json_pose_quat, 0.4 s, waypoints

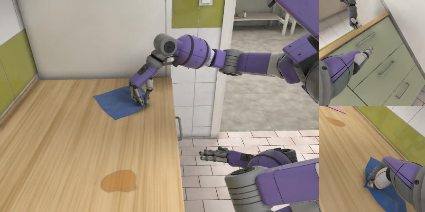R 604 -310 897, 0 0 -100, 89 46 0, 0, tips 14 37 125, 22 51 126, 4 50 126, -12 47 122. L 312 -166 683, 43 -18 -88, -82 33 -47, 28, tips 55 -104 75, 26 -140 101, 5 -154 102, -18 -145 97. Camera 538 534 1418, 0 -84 -54, -100 1 -2
{"right": {"position": [0.604, -0.310, 0.897], "rotation": [0.000, -0.520, -0.854, -0.001], "gripper": 0.000, "thumb": [0.014, 0.037, 0.125], "index": [0.022, 0.051, 0.126], "middle": [0.004, 0.050, 0.126], "ring": [-0.012, 0.047, 0.122]}, "left": {"position": [0.312, -0.166, 0.683], "rotation": [0.134, -0.541, 0.806, -0.200], "gripper": 0.028, "thumb": [0.055, -0.104, 0.075], "index": [0.026, -0.140, 0.101], "middle": [0.005, -0.154, 0.102], "ring": [-0.018, -0.145, 0.097]}}

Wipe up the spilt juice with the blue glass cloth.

{"right": {"position": [0.608, -0.280, 0.915], "rotation": [-0.006, -0.559, -0.829, -0.010], "thumb": [0.016, 0.052, 0.120], "index": [0.020, 0.042, 0.123], "middle": [0.004, 0.047, 0.124]}, "left": {"index": [0.026, -0.143, 0.097], "ring": [-0.018, -0.145, 0.098]}}
